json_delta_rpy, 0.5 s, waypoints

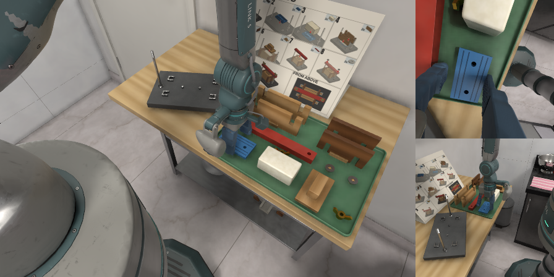R 427 -151 827, -6 2 -100, -97 22 6, 70. Camera 47 -293 1412, 53 29 -80, 43 -90 -5

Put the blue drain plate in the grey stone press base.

{"arm": {"position": {"x": 0.3, "y": -0.2, "z": 0.2}, "rotation": {"roll": 0.1, "pitch": 0.0, "yaw": 0.0}, "grip": 0.52}}
